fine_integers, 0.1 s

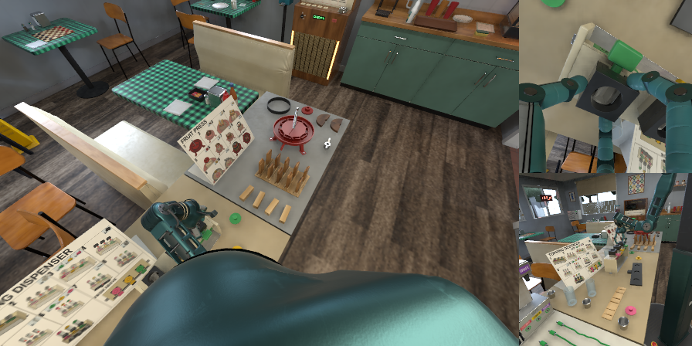R 450 77 171, 0 1 -100, -56 83 1, 55, tips 0 -33 151, 32 19 152, -33 19 152. Base. Head -25 55. Camera 96 -30 924, 52 -24 -82, -42 -91 0
44970,7728,17139,-9126,30046,99,5537,0,-3260,15115,3234,1867,15186,-3291,1900,15183,0,0,0,-4376,9589

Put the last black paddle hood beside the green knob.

44910,7707,17100,-9129,30057,93,5644,0,-3417,15107,3344,1923,15186,-3403,1907,15184,1,0,1,-4378,9590
